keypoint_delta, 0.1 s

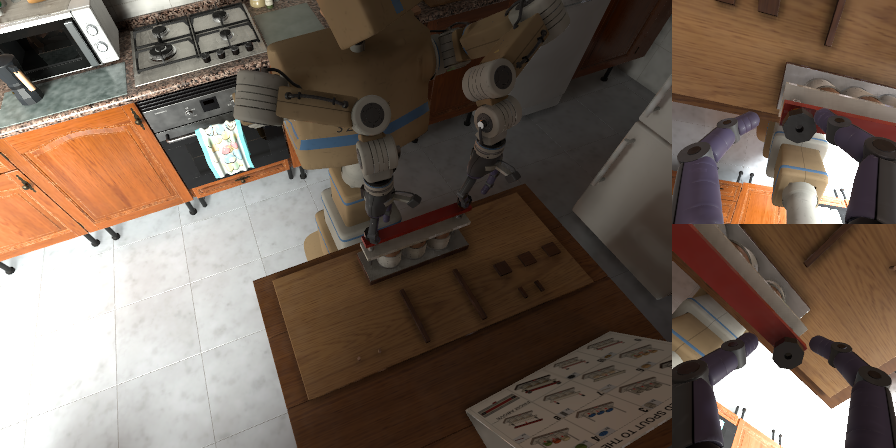R 55 740 498, 6 100 -3, -41 0 -91, 46, tips 0 -32 146, 0 31 146. L 294 747 587, 4 100 -5, -81 0 -58, 49, tips 0 36 146, 0 -30 146. Base. Camera 963, -6 82 57, 100 7 0

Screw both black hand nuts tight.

R486515499492501509484500503t500500500i500500500 L487510497500501509487500509t500496499i500504499 B500500500
